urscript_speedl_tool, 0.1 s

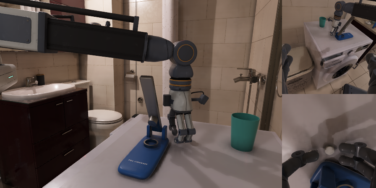R 109 241 502, 0 100 1, 19 1 -98, 30, tips 0 -24 130, 12 23 130, -12 23 131. L -137 -46 943, 53 39 -75, -78 -12 -61, 126, tips 0 75 145, 12 -74 147, -12 -74 147. Camera 1106, 0 21 98, 100 0 0

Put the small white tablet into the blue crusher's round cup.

speedl(in_tool([0.001, 0.001, 0.010, 0.00, 0.00, 0.00]), a=5) # right
rq_move(194) # right
set_thumb([0.000, 0.000, 0.000]) # right
set_index([0.000, 0.000, 0.000]) # right
set_middle([0.000, 0.000, 0.000]) # right
speedl(in_tool([0.000, 0.000, 0.000, 0.00, 0.00, 0.00]), a=5) # left
rq_move(0) # left
set_thumb([0.000, 0.000, 0.000]) # left
set_index([0.000, 0.000, 0.000]) # left
set_middle([0.000, 0.000, 0.000]) # left
